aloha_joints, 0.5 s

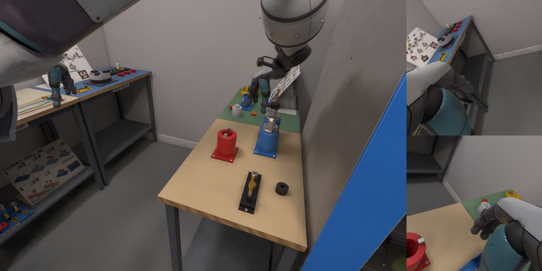R joints 19 124 -48 82 12 32 104, 496 -860 237, -1 2 -100, 100 -3 -1, 85, tips 21 5 153, 34 110 155, 9 111 154. L joints 132 19 -101 122 64 -85 106, 589 -117 272, 0 0 -100, -100 0 0, 119, tips 21 13 152, 30 -130 154, 6 -130 154. Torso joints 458. Base. Camera -214 -481 538, 84 -18 -51, -20 -98 2
[2.305, 0.335, -1.771, 2.126, 1.119, -1.491, 1.844, 1.00, 0.021, 0.013, 0.152, 0.030, -0.130, 0.154, 0.006, -0.130, 0.154, 0.326, 2.171, -0.841, 1.440, 0.205, 0.562, 1.819, 0.71, 0.021, 0.005, 0.153, 0.034, 0.110, 0.155, 0.009, 0.111, 0.154, 0.458, 0.000, 0.000, 0.000]

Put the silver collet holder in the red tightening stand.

[2.305, 0.335, -1.770, 2.126, 1.119, -1.490, 1.844, 1.00, 0.021, 0.013, 0.152, 0.030, -0.130, 0.154, 0.006, -0.130, 0.154, 0.221, 2.254, -0.861, 1.499, 0.342, 0.333, 2.044, 0.72, 0.022, 0.005, 0.153, 0.034, 0.111, 0.154, 0.009, 0.111, 0.154, 0.458, 0.000, 0.000, 0.000]
